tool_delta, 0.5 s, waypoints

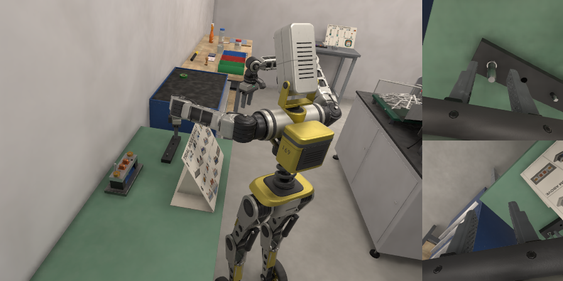R 238 608 1290, 0 100 0, -64 0 -77, 44. L -121 854 1342, 0 100 0, 12 0 -99, 42. Base. Camera 910, 5 55 83, 100 -9 0

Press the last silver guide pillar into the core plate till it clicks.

R500500500 L500500500500500501459 B500500500
